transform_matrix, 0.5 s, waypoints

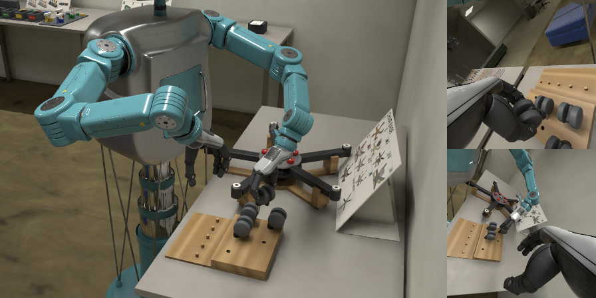R 467 -348 365, 0 0 -100, 26 97 0, 57, tips 15 11 124, 23 83 125, 7 83 125. L 463 -60 176, 1 -2 -100, 22 98 -1, 42, tips 15 -19 124, 24 -75 125, 6 -75 125. Base. Camera 1053 -1147 941, -50 74 -46, 82 57 2
right matrix: -0.966 0.259 -0.002 0.467 0.259 0.966 -0.001 -0.348 0.001 -0.001 -1.000 0.365; gripper: 0.057; thumb: 0.015 0.011 0.124; index: 0.023 0.083 0.125; middle: 0.007 0.083 0.125
left matrix: -0.976 0.217 0.012 0.463 0.217 0.976 -0.016 -0.060 -0.015 -0.013 -1.000 0.176; gripper: 0.042; thumb: 0.015 -0.019 0.124; index: 0.024 -0.075 0.125; middle: 0.006 -0.075 0.125
base: 0.000 0.000 0.000

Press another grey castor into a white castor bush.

right matrix: -0.966 0.259 -0.002 0.466 0.259 0.966 -0.002 -0.347 0.001 -0.002 -1.000 0.365; thumb: 0.014 0.011 0.124; index: 0.024 0.082 0.125
left matrix: -0.449 0.893 0.013 0.374 0.892 0.449 -0.054 -0.018 -0.054 -0.013 -0.998 0.202; gripper: 0.027; thumb: 0.016 -0.039 0.120; index: 0.023 -0.065 0.124; middle: 0.006 -0.065 0.122
base: -0.001 0.000 0.000
